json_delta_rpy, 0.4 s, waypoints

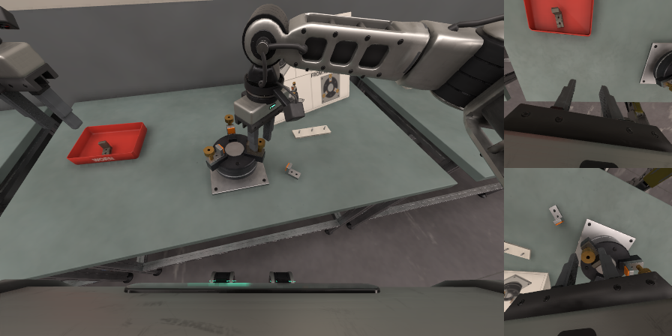R 403 -21 997, -1 0 -100, -72 69 1, 38. L 369 369 1083, 0 0 -100, -1 -100 0, 45. Base. Head 0 55. Camera 112 0 1295, 57 0 -82, 0 -100 0

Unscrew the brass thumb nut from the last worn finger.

{"right": {"position": {"x": -0.1, "y": 0.1, "z": 0.0}, "rotation": {"roll": 0.0, "pitch": 0.0, "yaw": 0.1}, "grip": 0.27}, "base": {"forward": -0.1, "left": 0.0, "turn_left": 0.0}}
